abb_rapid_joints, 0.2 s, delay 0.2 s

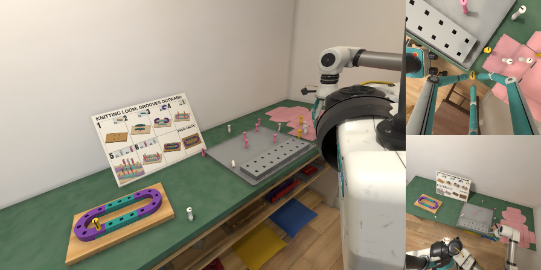R joints 96 144 -78 116 -83 97 -94, 111 -588 877, 0 0 -100, -39 -92 0, 27, tips 0 -20 199, 17 10 199, -17 10 199. Torso joints 207. Base. Camera 159 288 1271, 48 -76 -44, -87 -49 -11
MoveAbsJ [96.5,144.4,-77.5,116.0,-82.6,97.3,-94.4], vmax, fine, tool0;
g_MoveTo 26.7;
Set_thumb [0.0,-19.6,199.1];
Set_index [17.4,9.6,199.3];
Set_middle [-17.2,9.9,199.4];
Set_torso [206.7];
Set_base [0.0,0.0,0.0];

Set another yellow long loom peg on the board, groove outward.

MoveAbsJ [95.9,144.6,-79.1,116.9,-83.1,95.3,-68.9], vmax, fine, tool0;
g_MoveTo 26.6;
Set_index [17.5,9.6,199.2];
Set_middle [-16.8,10.3,199.3];
Set_base [0.0,-0.2,0.0];
